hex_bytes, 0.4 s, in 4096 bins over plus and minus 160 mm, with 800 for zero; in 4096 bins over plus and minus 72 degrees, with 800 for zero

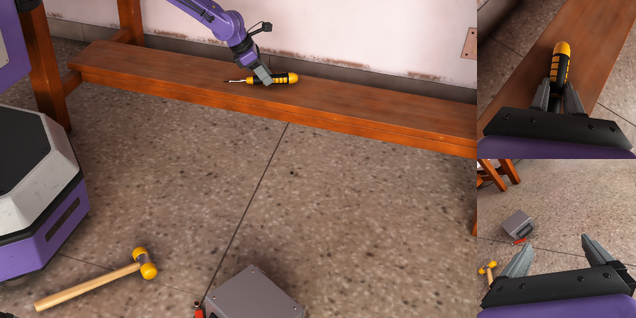R -286 732 423, 82 57 2, 1 1 -100, 94. L 93 828 1435, 57 82 3, 5 0 -100, 29. Camera 1029, 0 62 78, 100 -1 0

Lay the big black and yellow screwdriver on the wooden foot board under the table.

8008008018008008000007FC80280D8008008004DB
